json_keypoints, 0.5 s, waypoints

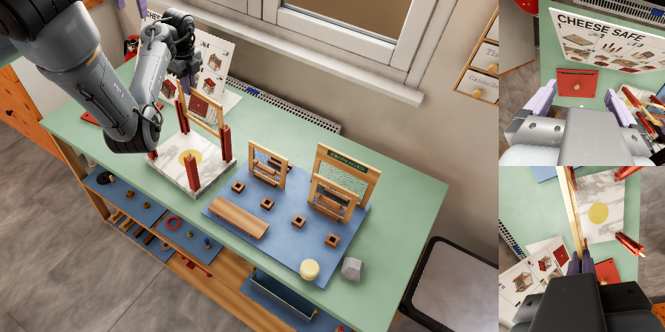R 447 -83 254, 0 0 -100, -99 12 0, 7. L 587 259 341, 0 0 -100, 0 -100 0, 94. Base. Camera -177 -714 978, 52 34 -79, 55 -84 0
{"right": {"points": [447.3, -83.0, 374.2, 460.6, -84.7, 254.2, 433.8, -81.4, 254.2]}, "left": {"points": [587.0, 258.6, 460.8, 587.0, 201.6, 340.8, 587.0, 315.6, 340.8]}, "base": [0.0, 0.0, 0.000]}

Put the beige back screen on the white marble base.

{"right": {"points": [446.8, -82.0, 362.1, 456.6, -83.3, 242.1, 436.8, -80.8, 242.1]}, "left": {"points": [587.1, 258.6, 460.8, 587.0, 201.6, 340.8, 587.1, 315.6, 340.8]}, "base": [0.0, 0.2, 0.000]}
